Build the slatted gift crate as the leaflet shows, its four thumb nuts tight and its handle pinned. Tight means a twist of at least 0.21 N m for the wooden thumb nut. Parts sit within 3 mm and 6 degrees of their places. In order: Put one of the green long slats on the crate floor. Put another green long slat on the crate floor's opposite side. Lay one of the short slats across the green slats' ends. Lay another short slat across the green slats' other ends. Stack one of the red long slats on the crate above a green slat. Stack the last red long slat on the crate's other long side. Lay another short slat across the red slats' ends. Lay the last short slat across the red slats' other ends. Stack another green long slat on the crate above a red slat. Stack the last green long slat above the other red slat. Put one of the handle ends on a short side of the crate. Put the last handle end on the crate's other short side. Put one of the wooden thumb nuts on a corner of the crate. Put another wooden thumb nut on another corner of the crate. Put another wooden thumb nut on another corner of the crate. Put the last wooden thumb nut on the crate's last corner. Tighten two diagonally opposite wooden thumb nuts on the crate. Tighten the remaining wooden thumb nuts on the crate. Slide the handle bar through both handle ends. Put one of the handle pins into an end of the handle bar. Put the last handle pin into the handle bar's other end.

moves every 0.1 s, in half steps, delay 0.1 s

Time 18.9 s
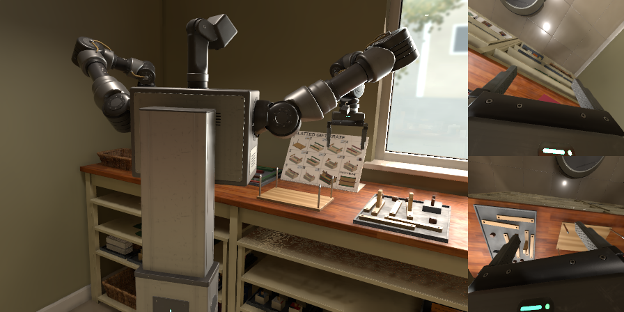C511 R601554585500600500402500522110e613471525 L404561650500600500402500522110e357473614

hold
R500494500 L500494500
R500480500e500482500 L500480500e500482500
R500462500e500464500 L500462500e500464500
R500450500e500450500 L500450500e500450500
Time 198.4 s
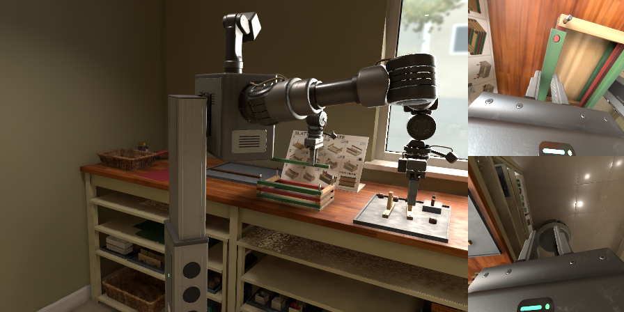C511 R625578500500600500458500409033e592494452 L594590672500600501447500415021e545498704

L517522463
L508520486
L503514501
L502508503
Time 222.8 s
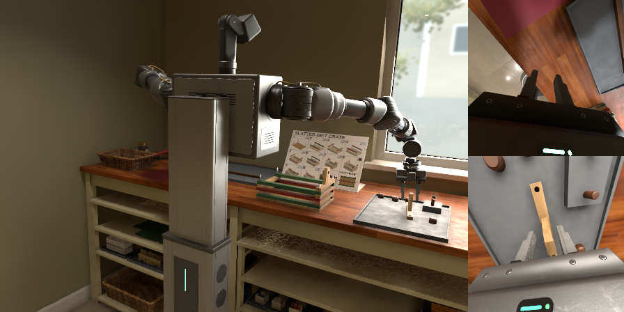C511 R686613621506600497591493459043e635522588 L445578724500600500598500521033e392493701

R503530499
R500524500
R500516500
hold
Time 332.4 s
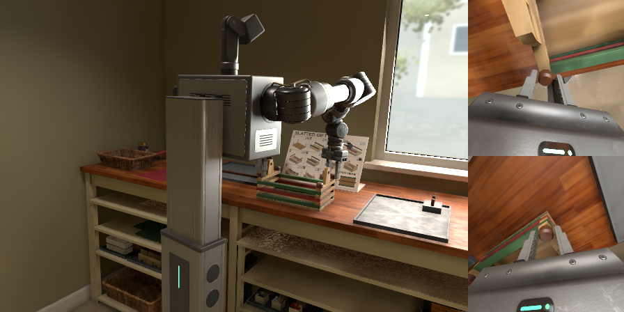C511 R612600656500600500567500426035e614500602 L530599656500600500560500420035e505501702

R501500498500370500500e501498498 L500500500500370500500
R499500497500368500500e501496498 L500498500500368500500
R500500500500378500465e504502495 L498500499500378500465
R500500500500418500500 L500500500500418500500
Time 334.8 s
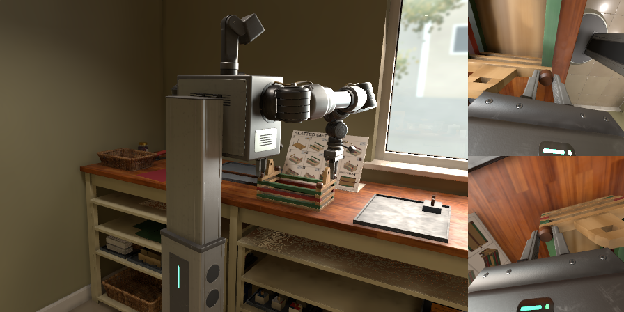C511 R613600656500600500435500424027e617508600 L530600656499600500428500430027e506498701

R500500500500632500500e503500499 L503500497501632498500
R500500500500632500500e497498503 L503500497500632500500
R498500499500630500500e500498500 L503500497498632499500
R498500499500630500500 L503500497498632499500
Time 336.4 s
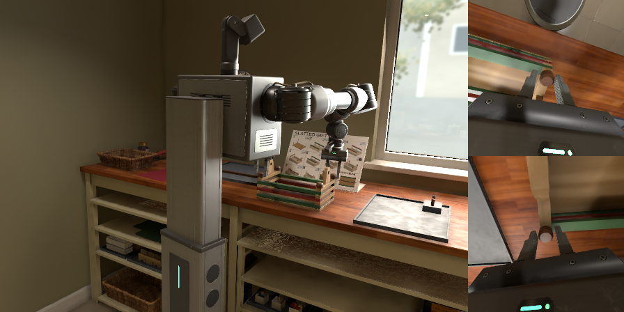C511 R613600656500600500408500540035e617508600 L530600655499600500412500548035e507497700

R498498499500366500500 L497500501500366500500
R500498500500366500500 L500500500500366500500
R500500500500368500500 L501500498500368500500
R500500500500368500500 L501500498500368500500e498504504
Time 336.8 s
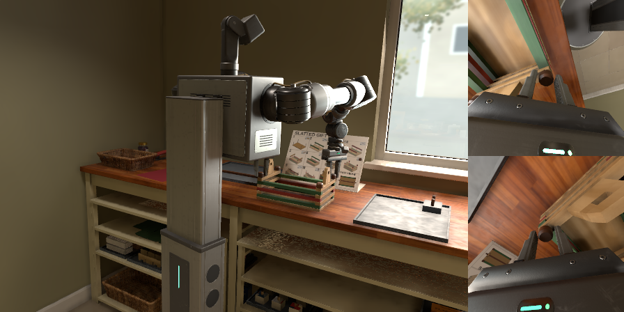C511 R612600656500600500411500454035e615502601 L530600655500600500407500462035e506498701

R498500499500368500500e501494498 L498500499500368500500
R500498500500366500500e503502497 L500500500500366500500
R501500498500368500500e503504497 L501500498500366500500
R500500500500368500500e501498498 L503500499500368500500
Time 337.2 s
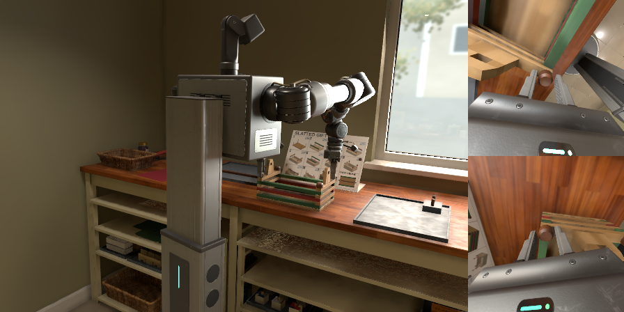C511 R612600656500600500490500400035e614500602 L530600655500600500481500402035e506499702

R500500500500368500500e501498498 L500500500500368500500
R500500500500366500500e501498498 L497500501500366500500
R500498500500368500500e501496498 L498500499502368501500
R498498499500368500500e501496498 L498500499502368501500
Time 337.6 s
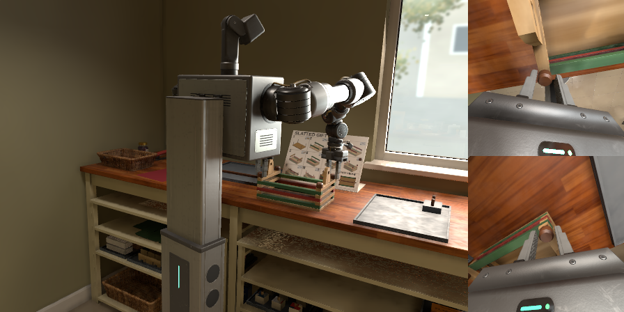C511 R613600656500600500571500430035e614500602 L531600655500600500564499424035e505501702

R501498498500368500500e503502497 L501498498500368500500
R501500498500368500500 L501498498500368500500
R500502500500368500500e501498498 L500500500500368500500
R500500500500366500500e500502500 L499500502500366500500
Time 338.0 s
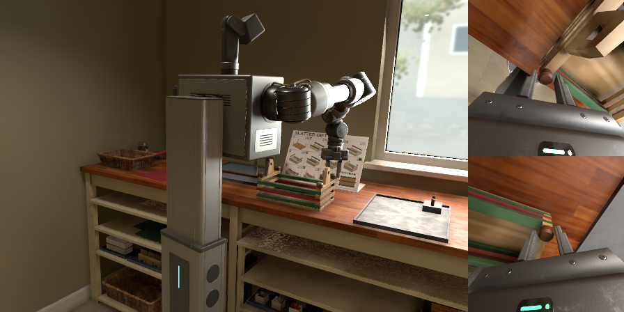C511 R613600656500600500600500510035e614499602 L531600655500600500600500501035e505502703

R500500500500366500500e503506497 L499500502500366500500
R500498500500368500500e500498500 L500500500500368500500
R500500500500368500500 L500502500500368500500
R500500500499368502500 L498500499500368500500e500504500
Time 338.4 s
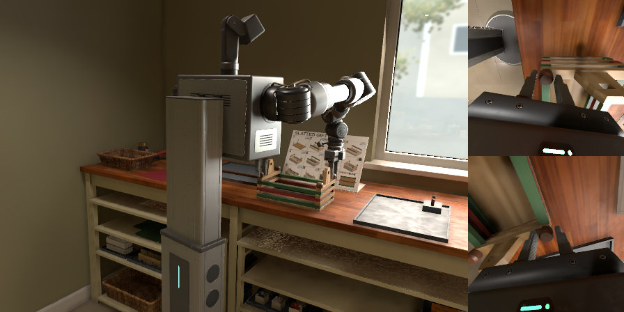C511 R613600656500600500554500584035e614499602 L530600655500600500562500578035e505504703

R500500500500376500500 L498498499500376500500
R500498500500416500500 L498498499500416500500
R498500499 L500500500
R500500500500492500500 L500500500500492500500
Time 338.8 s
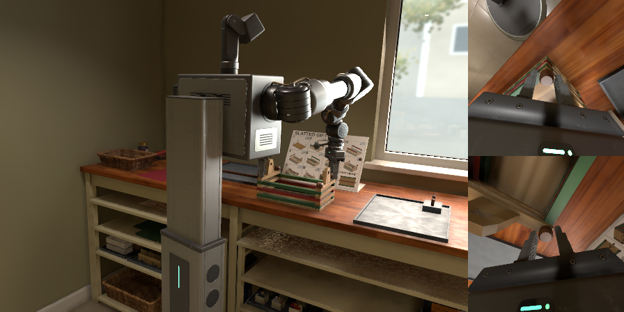C511 R613600656500600500480500598035e611495603 L530600655500600500489500599035e505505703

hold
R500500500
L500500500
hold
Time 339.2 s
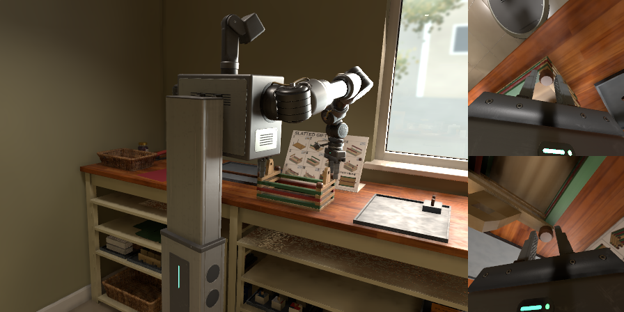C511 R613600656500600500476500597035e611495603 L530600655500600500486500599035e505505703

R500500500500500500465 L500500500500500500465
hold
R500500500
hold
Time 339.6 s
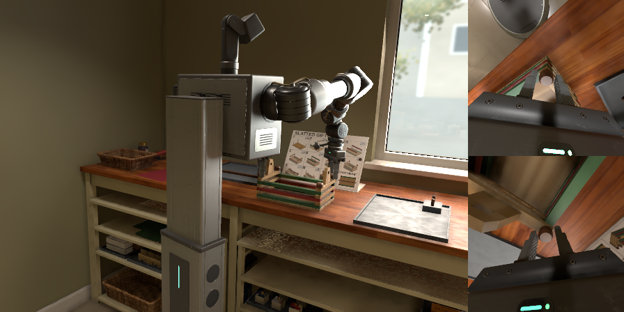C511 R613600656500600500476500597028e611495604 L530600656500600500486500599029e505505703

hold
hold
R500498500500510500500 L500500500500510500500
R500498500500550500500 L500500500500550500500
R499498502500596500500 L500500500500596500500
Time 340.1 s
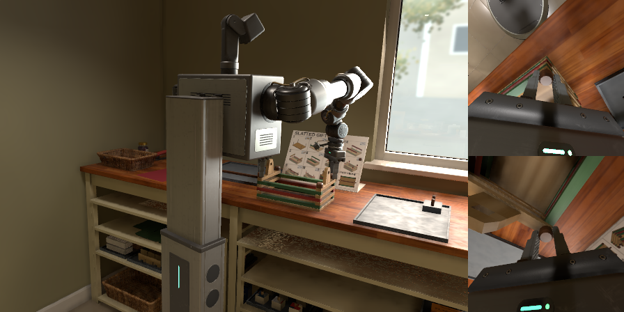C511 R613600656500600500478500598027e611495604 L530600656500600500487500599027e505505703

R500498500500624500500 L500500500500624500500e500490500
R500498500500630500500 L502500501500630500500
R500498500500632500500 L503500499500632500500
R500498500500632500500 L503500499500632500500
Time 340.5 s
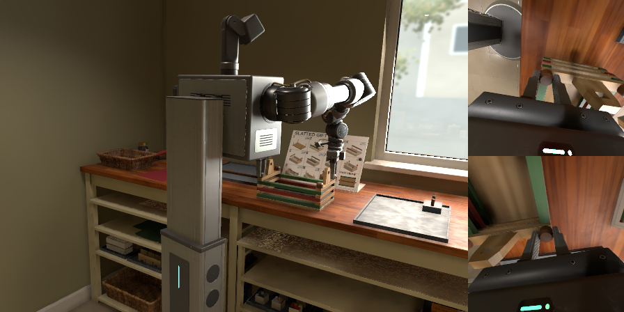C511 R613600656500600500557500582027e614500602 L530600656500600500565500576027e505504703

R500498500502632501500 L500500500500632500500e504490495
R500498500502632501500 L500500500500632500500
R500498500500634500500 L500500500500634500500
R500498500500632500500e503512497 L500500500500632500500
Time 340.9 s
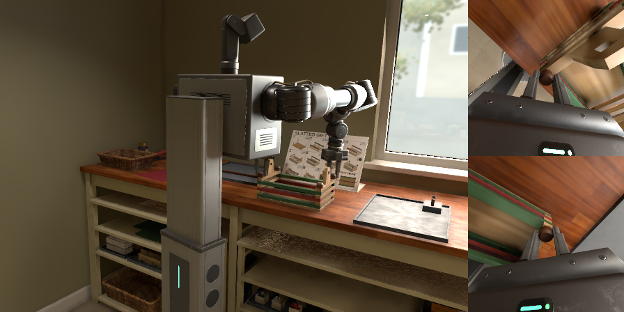C511 R613600656500600500600500507027e616506600 L530600655500600500600500498027e505502703

R498498499500632500500e503500497 L500500500500632500500
R498498499500632500500e500498500 L501500498500632500500e505488493
R498498499500632500500e500496500 L501500498500632500500
R498498499500632500500e500498500 L503500499500632500500
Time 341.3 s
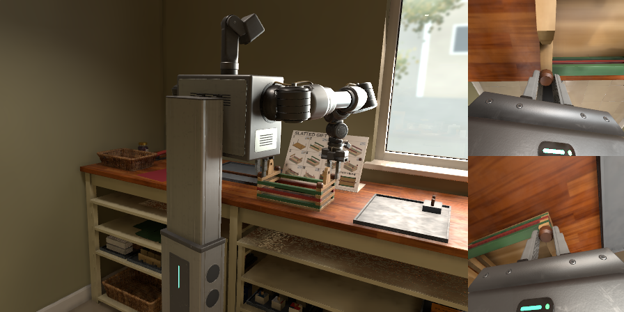C511 R613600656500600500568500427027e617508599 L530600655500600500561500421027e506501702

R498498499500632500500e500500500 L503500499500632500500
R500498500500632500500e503500499 L503500499500632500500
R500498500500632500500e503500499 L503500499500632500500
R500498500500632500500e497498503 L503500499500634500500
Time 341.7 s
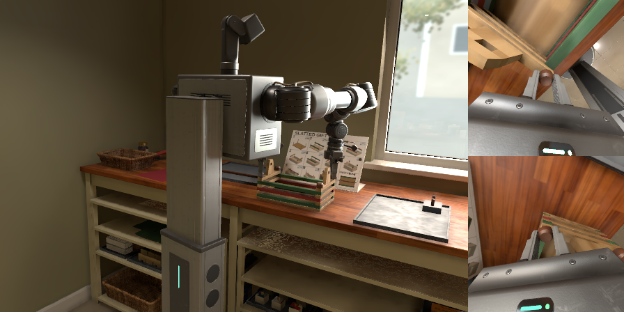C511 R613600656500600500488500401027e617508600 L530600656500600500478500402027e506499701

R500498500500634500500e503500499 L503500499500634500500
R500500500500634500500e503500499 L503500499498632499500
R501500498500634500500e500496500 L503500497498634499500
R501500498500632500500e500498500 L502500496500632500500
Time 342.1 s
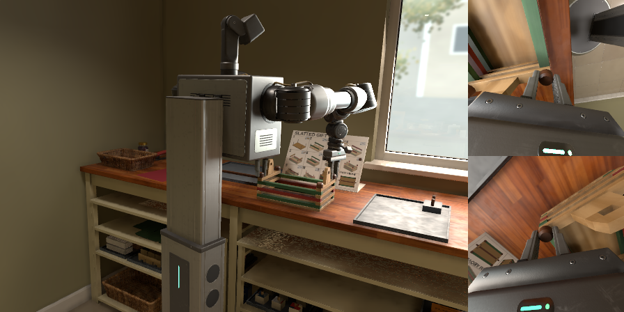C511 R613600656500600500415500447027e617508600 L530600656500600500411500455027e507498701

R501500498500632500500e503502497 L502500496500634500500
R501500498500632500500e500500500 L501500498500632500500
R498500499500634500500 L501500498500634500500
R498500499500626500515e505510498 L501500498500626500515
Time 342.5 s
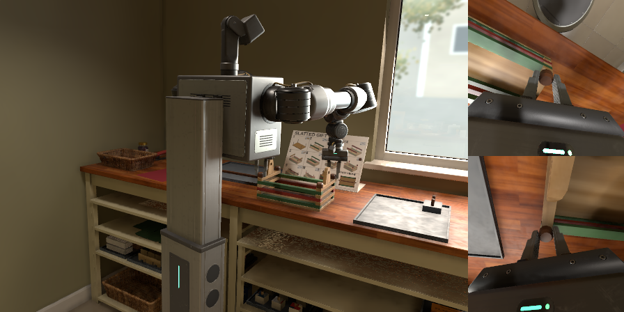C511 R613600656500600500402500521027e617508600 L530600656500600500405500531027e507496700

R498500499500584500508 L501500498500584500508
hold
hold
R500500500500500500500
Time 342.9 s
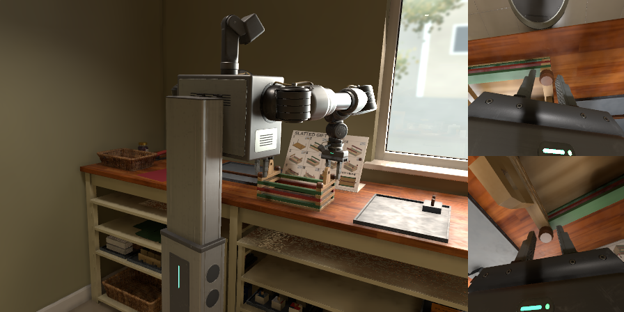C511 R613600656500600500431500573035e617510600 L531600655500600500439500579035e507496700

hold
R501500498500492500500 L500500500499492502500
R501498498500450500500 L500500500500452500500
R500498500500404500500 L500498500500404500500
R499498502500376500500 L498498499500376500500e496504505
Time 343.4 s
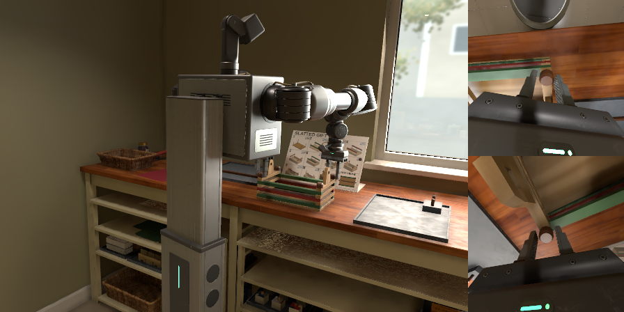C511 R613601656500600500428500570035e617510599 L531600655500600500435500576035e507496700

R498500499500368500500 L497500501500368500500
R500500500500366500500e491464507 L498502499500366500500
R500500500500368500500 L500502500500366500500
R500498500500370500500 L500500500500368500500e499506502
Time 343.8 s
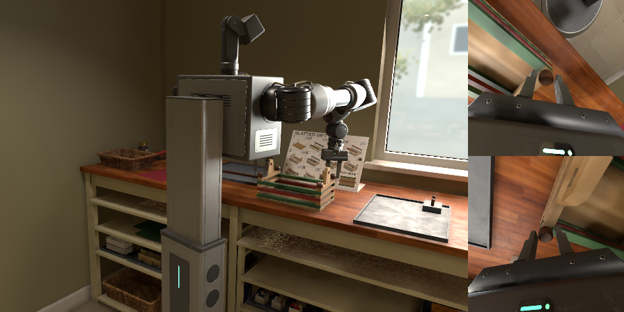C511 R613600656500600500400500496035e615505601 L530600656500600500400500506035e507498701

R498498499500368500500e494482504 L498500499500368500500
R498498499500366500500 L498500499500368500500
R500500500500368500500e497494501 L499500497500368500500
R502498501500368500500e500500500 L501500498500368500500
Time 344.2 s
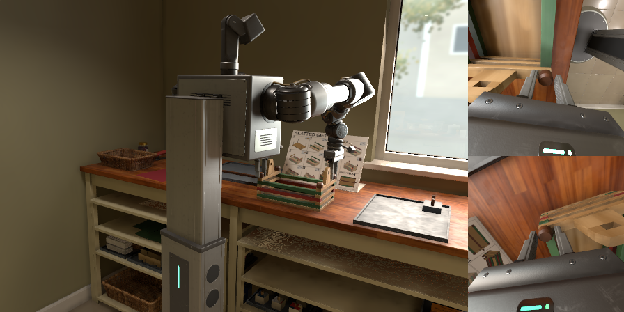C511 R612600656500600500449500414035e614500602 L530600655500600500441500420035e506499701

R500500500500366500500e503508499 L501500498500366500500
R500500500500368500500e503504497 L500500500500368500500
R501500498500366500500e500500500 L500498500500366500500
R501500498500368500500e500500500 L497500501502368501500
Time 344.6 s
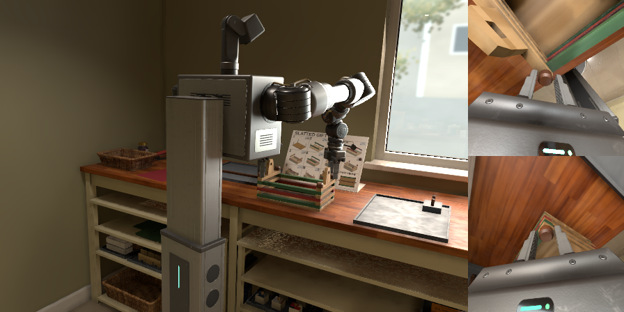C511 R613600656500600500535500406035e614500602 L530600655500600499525499403035e506501702

R498500499500368500500e501498498 L499500502502368501500
R498500499500368500500e501498498 L500500500500368500500
R501500498500368500500e500500500 L500500500500366500500
R500500500500368500500e500500500 L500500500500368500500
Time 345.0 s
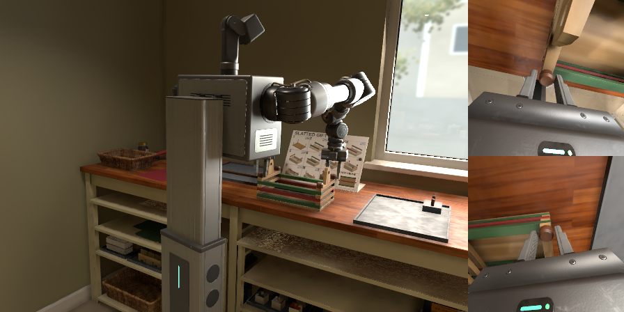C511 R613600656500600500595500467035e614500602 L530600655500600500591500458035e505502703

R500500500500368500500e500500500 L502500501500368500500
R500500500500368500500e500500500 L503500499500368500500
R500500500500368500500e503504497 L501500498500368500500
R500500500500368500500e503504497 L501500498500368500500
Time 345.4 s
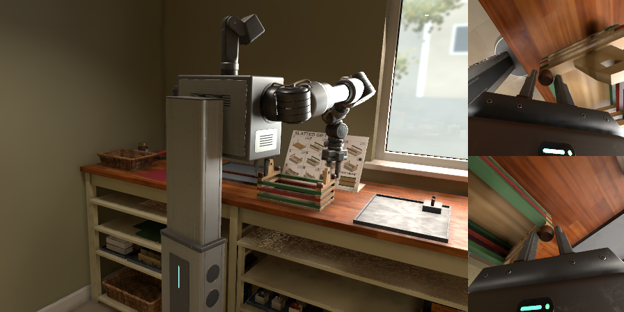C511 R613600656500600500591500542035e614500602 L530600656500600500594500534035e505504703

R500500500499368502500 L500500500500368500500
R500498500500368500500 L499500502500368500500e497504503
R499498502500376500500 L497500501500376500500
R498500499500416500500 L498500499500416500500
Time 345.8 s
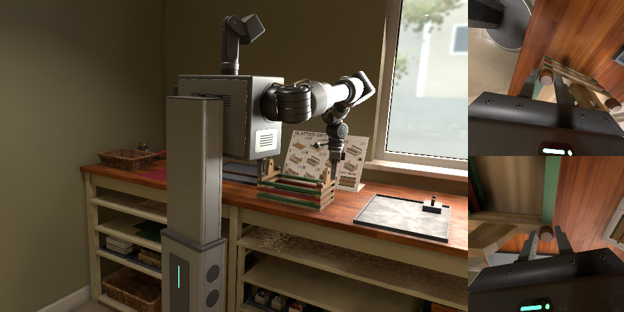C511 R613600656500600500514500599035e613498602 L531600655500600500523500597035e505505703

hold
R501500498500492500500
L501500498500500500500
hold
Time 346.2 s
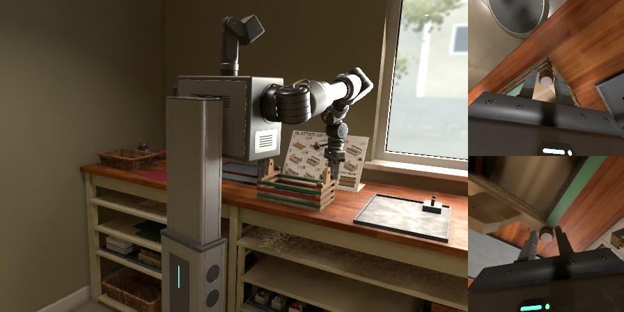C511 R613600656500600500477500597035e612496603 L530600655500600500486500599035e505506703

hold
R497498501500502500465 L500500500500500500465
L500500500
hold
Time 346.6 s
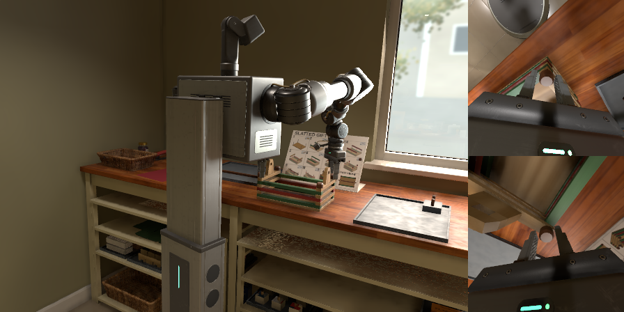C511 R613600656500600500477500597035e612496603 L530600655500600500486500599035e505506703

R503500499
hold
hold
R501500498500526500500 L500500500500526500500
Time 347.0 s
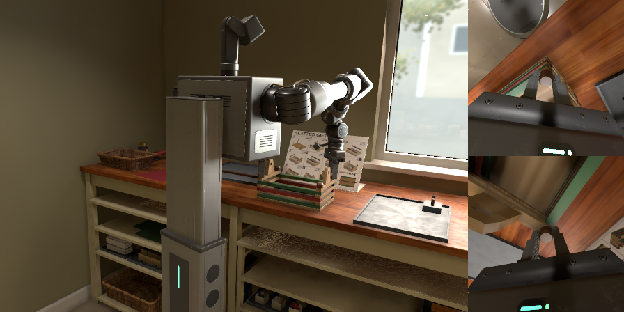C511 R613600656500600500477500597027e612496603 L530600655500600500486500599027e505506703

R501500498500572500500 L500500500500574500500
R501500498500614500500 L500500500500614500500e500492500
R501498498500630500500 L500500500500628500500
R501498498500632500500 L500500500500632500500
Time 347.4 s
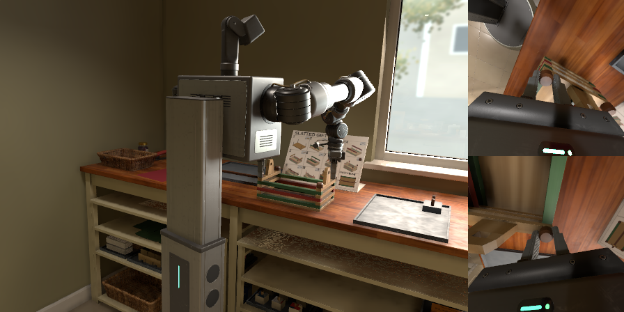C511 R613600656500600500528500596027e613499602 L530600655500600500537500593027e505505703

R500498500500632500500 L501500498500632500500e504490495
R500498500500632500500 L501500498500632500500
R500498500500632500500 L501500498500634500500
R500500500500632500500 L500498500500632500500
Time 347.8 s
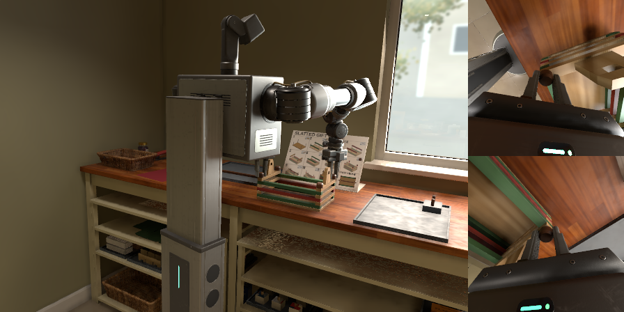C511 R613600656500600500592500539027e616505600 L530600655500600500595500531027e505503703

R498500499500634500500e504516495 L500498500500634500500e505486493
R498500499500632500500e506506496 L500498500500634500500
R498500499500632500500e500500500 L502498501500634500500
R498500499500632500500e500498500 L502498501500632500500
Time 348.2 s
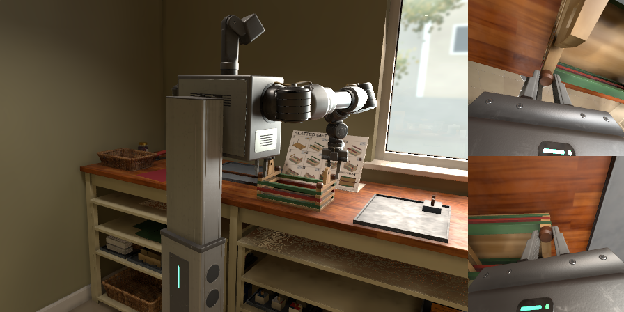C511 R613600656500600500589500454027e617508599 L530600655500600500584500446027e505501702

R498500499500634500500e500500500 L502500501501632498500
R497502501500634500500e499500502 L503500499501634498500
R497502501500632500500e499500502 L503500499500634500500
R497502501500632500500e499500502 L503500499500634500500
